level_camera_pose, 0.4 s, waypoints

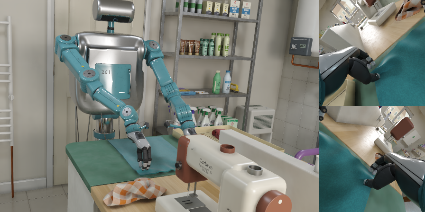R -26 530 1278, 7 99 -12, 47 -14 -87, 29, tips 15 24 125, 21 69 126, 4 69 125. L 182 531 1380, 6 99 -13, -44 14 89, 29, tips 15 -24 124, 22 -69 125, 4 -68 125. Base. Camera 1417, 2 21 98, 100 -7 0
R493633570507599488547486413029t500500500i500500500m500500500 L545633595506599487456514589029t500500500i500500500m500500500 B500500500

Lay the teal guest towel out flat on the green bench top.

R493631569507599487547485413037t500496500i500503499m500503500 L546632595507599487456515589036t500503500i499496499m500495500
